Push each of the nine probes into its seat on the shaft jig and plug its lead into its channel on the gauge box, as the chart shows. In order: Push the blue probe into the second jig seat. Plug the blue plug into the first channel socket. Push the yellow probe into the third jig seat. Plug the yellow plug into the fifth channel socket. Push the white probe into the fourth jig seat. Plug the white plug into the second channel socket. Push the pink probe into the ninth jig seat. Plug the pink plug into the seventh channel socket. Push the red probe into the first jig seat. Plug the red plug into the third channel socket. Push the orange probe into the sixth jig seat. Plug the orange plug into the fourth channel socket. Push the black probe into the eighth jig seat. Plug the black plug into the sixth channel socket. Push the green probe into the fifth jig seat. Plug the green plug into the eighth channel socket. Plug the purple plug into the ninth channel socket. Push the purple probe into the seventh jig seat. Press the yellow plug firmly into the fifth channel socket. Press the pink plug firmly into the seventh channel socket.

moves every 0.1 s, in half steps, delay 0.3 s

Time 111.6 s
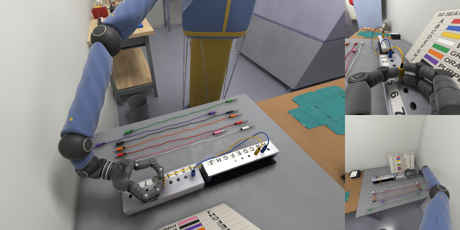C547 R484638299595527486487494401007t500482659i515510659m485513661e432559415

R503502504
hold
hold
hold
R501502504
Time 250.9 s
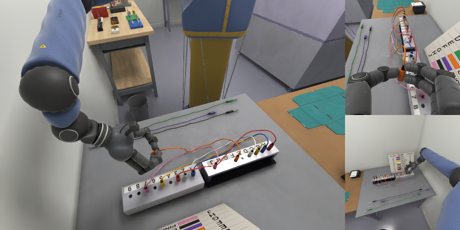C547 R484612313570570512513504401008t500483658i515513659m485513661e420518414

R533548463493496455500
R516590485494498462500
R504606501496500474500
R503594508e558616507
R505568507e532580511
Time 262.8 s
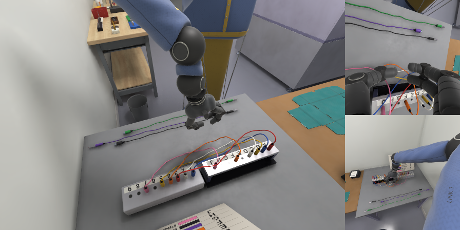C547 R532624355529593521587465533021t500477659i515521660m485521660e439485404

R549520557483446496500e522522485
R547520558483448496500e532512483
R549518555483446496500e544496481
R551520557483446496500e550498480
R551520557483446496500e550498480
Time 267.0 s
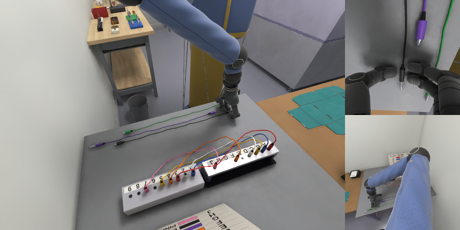C547 R573660400516599505471500596021t500477659i515520658m485521660e473509388

Rt500503500i500497502m500495500
Rt500503500m500495500
Rt500499500i500497502m500501500
Ri500497502m500501500
Rt500501499i500501501m500498499
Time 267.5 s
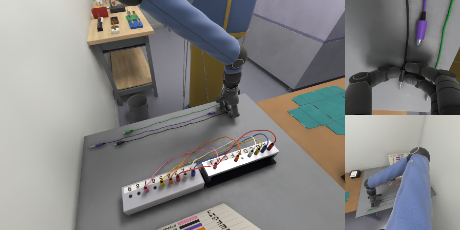C547 R573660400516599505471500596008t500484659i515514658m485513660e473509388

Rt500504498i500501501m500496499
hold
Rt500504498i500500501
Rm500497499
hold
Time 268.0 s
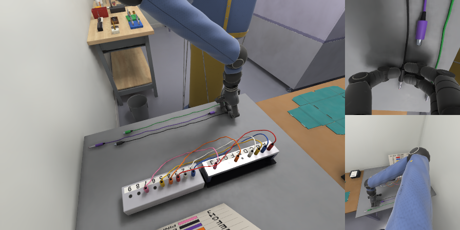C547 R573660400516599505471500596006t500484658i515513658m485512660e473509388

Rt500503499
R502500502
R502494502
R502486502
R502476502i500498499m500496498
R501460496
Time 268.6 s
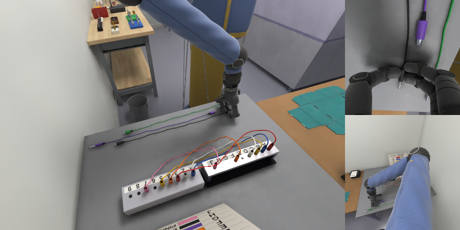C547 R573660400516599505471500596006t500485658i515513659m485512660e473509388

R495442482500504500500t500502499i500498499m500497499
R491434469501516496500e456458515
R488440461506536489500e427476523
R486452458510550484500
R483462454510554484500
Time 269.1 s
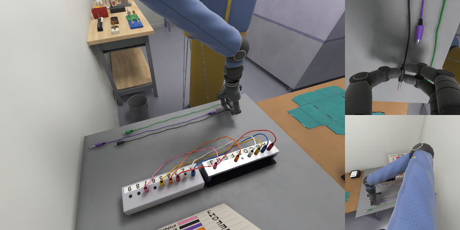C547 R572650397517598505473500596005t500485659i515513659m485512660e471503389

R485470456512554484500t500503499
R487470455514554484500m500497498
R487474455516554483500i500498499m500496498e422526534
R487476455517552481500e427530537
R485476454519552481500t500504498
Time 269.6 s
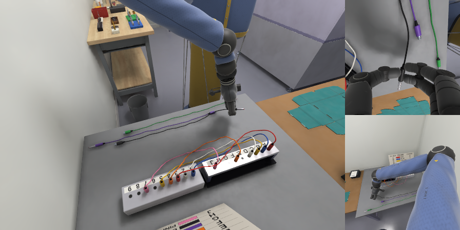C547 R568639386532595502517492598005t500485659i515513659m485512660e450502396

R485478456519550481500
R485474454521550481500
R486480458524550482500e447538534
R487478453525548480500e449536536
R487480455525546480500
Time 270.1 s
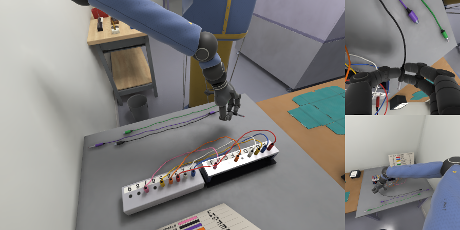C547 R564633373547588499556471577005t500485659i515513659m485512660e432510405

R485482454527546480500
R487478453529546479500
R485480454531544479500
R485480456531544479500e468540531
R485480456533542479500
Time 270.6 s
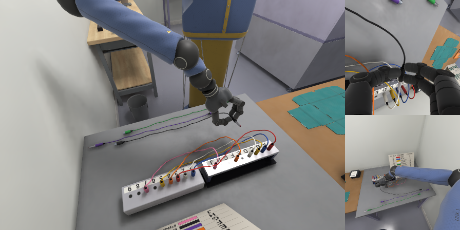C547 R560627361561579496574445537005t500485659i515513659m485512660e420520414

R487480453533540479500
R487484455535540479500
R487482455537538476500
R487480453537536476500
R485480454539536478500e492542517
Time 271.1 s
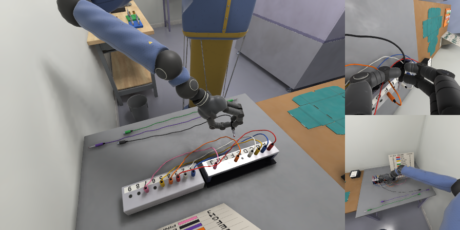C547 R556623348573568493568427489005t500485659i515513659m485512660e413530421

R487482455541534478500e496540515
R487482453541532476500e498544514
R487484453543532475500
R487482453543530475500
R487482455543528475500
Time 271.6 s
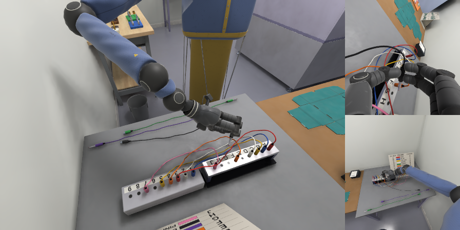C547 R552618336583555491542428444005t500485659i515513659m485512660e410541425

R487484455545526475500
R487484455547524475500
R487486453545522475500e520544501
R487486451547522475500e524542496
R486488447547520475500
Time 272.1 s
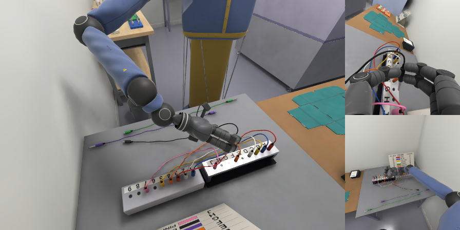C547 R547614324591540488510453412005t500485659i515513659m485512661e412553428

R489508455537516480500
R492538471521508489500
R498556488507504495500
R502550498t500503498i500500501
R501534506
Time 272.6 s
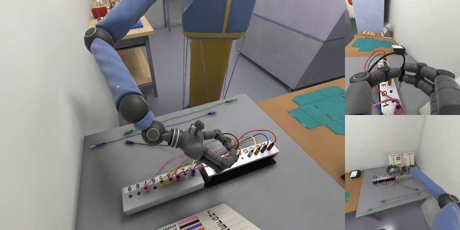C547 R543613311595527486488490401005t500485659i515513659m485512661e418564427

R500514512
R498502516i500499500
R499498518
R498500514
hold
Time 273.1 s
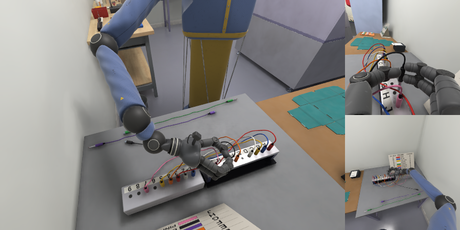C547 R543623311596525485487491401005t500485659i515513660m485512661e422570428

hold
hold
R509502505498498502500
R511508506496498503500
R511510504
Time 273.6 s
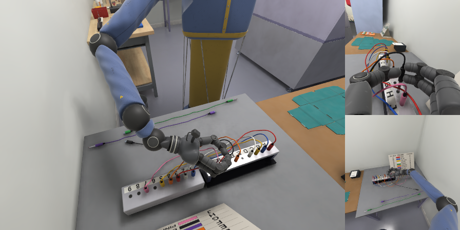C547 R542623313596525485487491401005t500485659i515513659m485512661e420570430

R504510501498500500500
R502506502
R502506502e503496495
R502504502
R500504502
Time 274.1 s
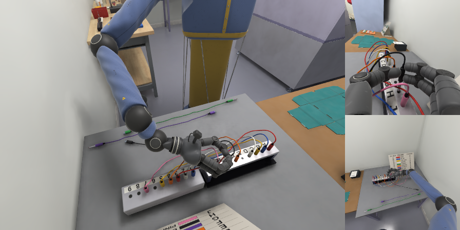C547 R544626314596526486488489401005t500485659i515513659m485512661e421571429

hold
R502500502
hold
hold
hold
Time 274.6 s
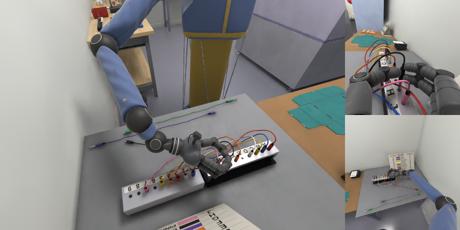C547 R543627314596526486488489401005t500485659i515513659m485512661e421571429

hold
hold
R500498502
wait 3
R503494504
R503490504
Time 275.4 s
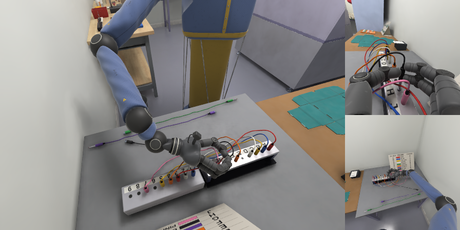C547 R543628314595526486488489401005t500485659i515513659m485512661e421571429

R502486502
R502484502
R503486504
hold
R502496502
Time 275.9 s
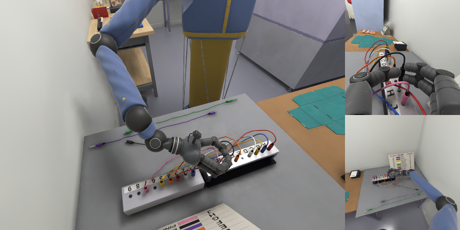C547 R543626314595526486488489401005t500485659i515513660m485512661e420570429

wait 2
R504496499
R506496499502502500500
R506500499
R504504501
R502506502
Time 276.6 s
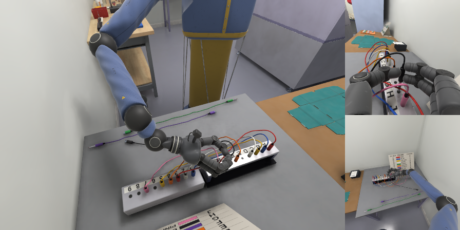C547 R543625314595526486488489401005t500485659i515513660m485512661e420570429

R502506502
R502506502
R502504502
R500502502
hold
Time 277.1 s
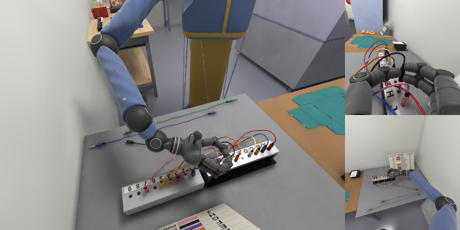C547 R544627314595526485487490401005t500485659i515513660m485512661e421571429

R502498502
hold
R502498502t500504498i500499499
R494498503t500506497i500497498m500494497
R488498504t500507496i500496498m500493497
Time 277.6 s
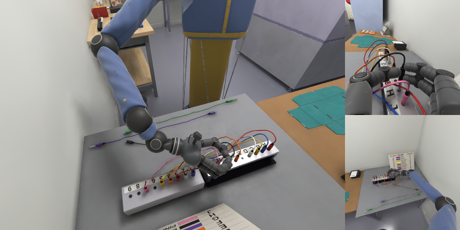C547 R544627314595526485487490401005t500485659i515513660m485512661e421571429

R486498504
R486500504
R490502501t500508495i500496499m500492496
R494504501t500509495
R498504502t500510494i500495498m500491495
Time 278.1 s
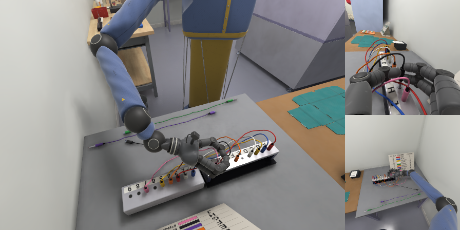C547 R542628314595526485487490401004t500485659i515512658m485512661e420571430

R498506502t500511494i500494498m500490494
hold
hold
hold
R500502500
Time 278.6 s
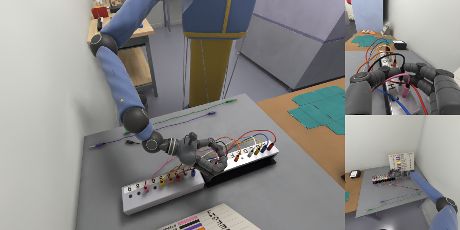C547 R540629314596526485487490401004t500485660i515512659m485512662e420571430

R500504498
R498508500
R498512500
R500516502
R500514502
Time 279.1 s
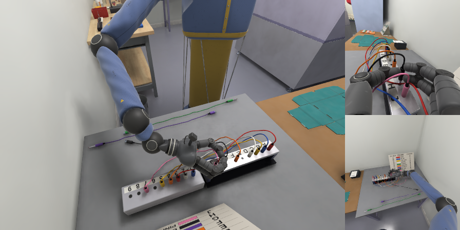C547 R540629314596526485487490401005t500485660i515512659m485512662e420572430

R498516502501500504500
R500520502501500508500
R500524502501500510500
R500524502501500508500
R498522502501500506500
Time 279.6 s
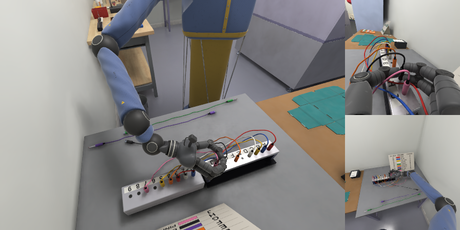C547 R540631314595526486488490401004t500485660i515512659m485512662e421572430

R498522502
hold
hold
R500510502t500510494i500495499m500492495
R502504502t500502496i500502500m500500496
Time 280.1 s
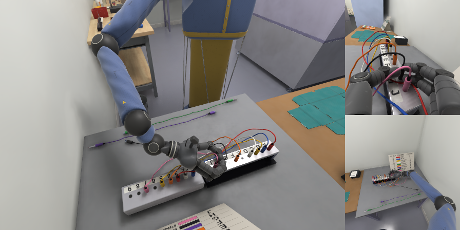C547 R540634314594531486489490401005t500485660i515512658m485512662e422571428

R504502501t500493499i500509501m500509498
R502500502t500491499i500512502m500512499
R503492504t500490500i500513504m500512500e498494500
R505480505t500495500i500506502m500508500e494490501
R505464505m500505500e492488501
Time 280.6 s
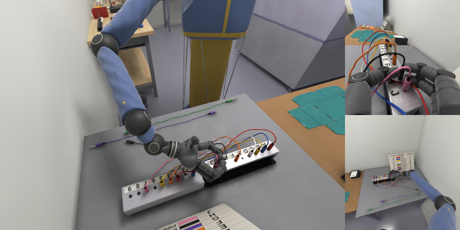C547 R540635314594532486488490401012t500482659i515515658m485516660e422571428

R507450505m500501500e490486503
R504438501t500501500m500498500e490480500
R502436502e490478498
R498440502e488478500
R495448505m500499500e488480502
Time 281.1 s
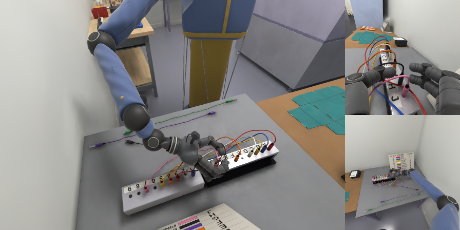C547 R541627314594531486488490401028t500474659i515524661m485526660e419568429

R494468503e494488501
R498486502e500496498
Re504502497
hold
hold
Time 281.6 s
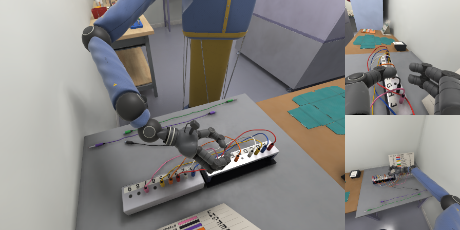C547 R539615315594531486488490401026t500475659i515524661m485524660e415563430

hold
hold
hold
R482488505t500500499i500499499
R463478508m500499500
R449476514i500499500
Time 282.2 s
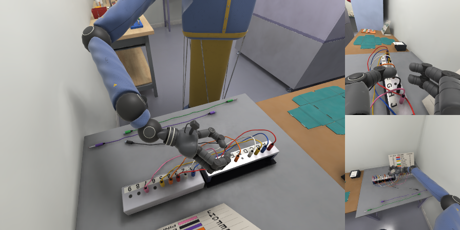C547 R539615315594531486488490401026t500475659i515524661m485524660e415563429

R451482524
R458488543
R465492564500500500500e451496554
R471494579t500500501e447498565
R472492583e449498566
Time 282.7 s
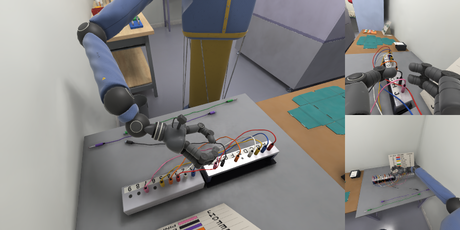C547 R529611318594531486488490401025t500476658i515523660m485523660e409560434

R464492572e455496561
R450494556500500502500e457484553
R429504541505500518500
R414516533508502537500
R409524528511502549500
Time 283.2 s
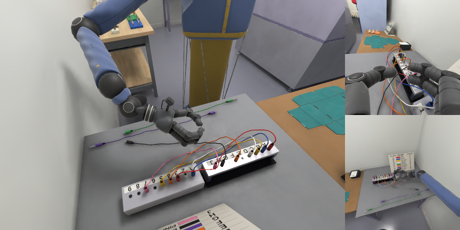C547 R520610337594532485487490401025t500475659i515523660m485523660e396559451

R411528524512504553500
R412532519513504557500e491422481
R410534518513504557500e498426474
R412534517513504557500
R412536517513504559500
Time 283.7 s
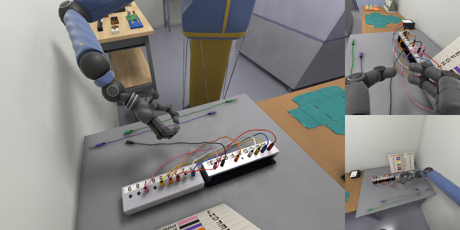C547 R496617345577562485486493401025t500476659i515523660m485523660e387545457

R414538517513504559500
R413538515513504559500e528456445
R413540515513504559500e532462445
R413542515513504559500e539454437
R413548515513504557500e551436422
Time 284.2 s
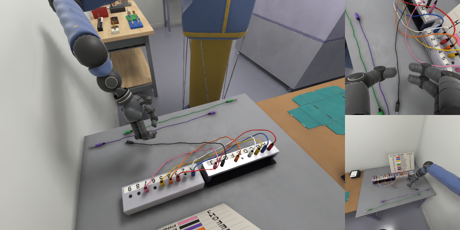C547 R472628349539592491484497401025t500476659i515523660m485523660e387530451

R417552514512504555500e562424414
R431552512508504541500e550446432
R445548510506502525500e533484461
R463544510
R479532507
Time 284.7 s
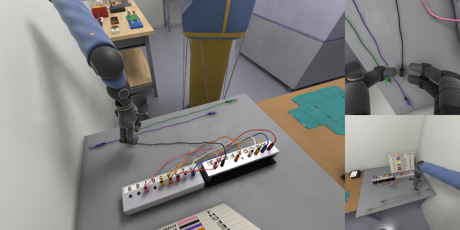C547 R449642354494600501481500402025t500476659i515523660m485523660e397516436

R492518503498500502500
R500504502
hold
hold
hold
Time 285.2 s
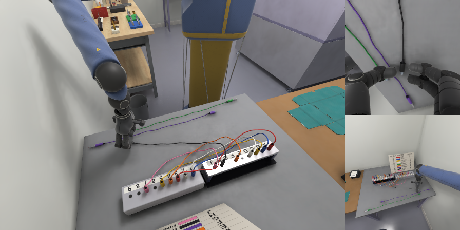C547 R441651355487599502481500402025t500476659i515523660m485523660e400516433

hold
R500504500500502500500e507502493
R500512500
R500516500500504502500
R500520502
R500516500500502500500
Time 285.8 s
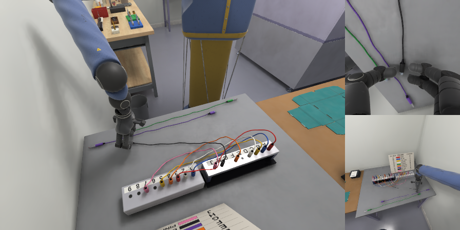C547 R441651355487599502480500402025t500476659i515523660m485523660e400516432

R500518502
R500516502
R502512502
R502510502
R502510502
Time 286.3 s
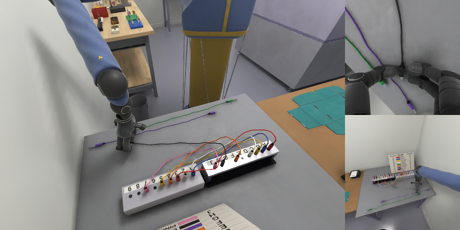C547 R441657355486599503478500402025t500476659i515523660m485523660e401519431

hold
Ri500501501
hold
R503502504i500502502
Rt500504500i500498502m500496500
